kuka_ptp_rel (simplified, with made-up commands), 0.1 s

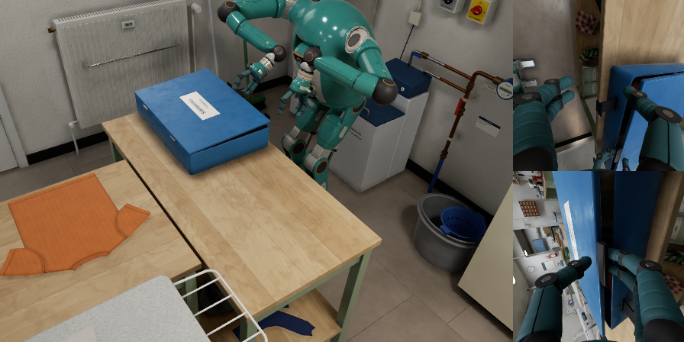R joints 110 34 -96 125 29 -100 -60, 499 -3 935, 86 0 -50, -50 0 -86, 20, tips 0 -19 145, 12 18 147, -12 18 147. L joints 62 80 -32 140 -108 92 71, 418 249 937, 37 0 -93, 93 0 37, 72, tips 0 45 145, 12 -44 146, -12 -44 147. Torso joints 433. Base. Camera 1432 1431 1925, -45 -62 -64, -83 56 4

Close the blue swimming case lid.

R: PTP_REL {A1 -0.22, A2 -0.15, A3 -0.24, A4 -0.14, A5 -0.31, A6 0.03, A7 0.14}
R: GRIP(18.9)
L: GRIP(72.4)
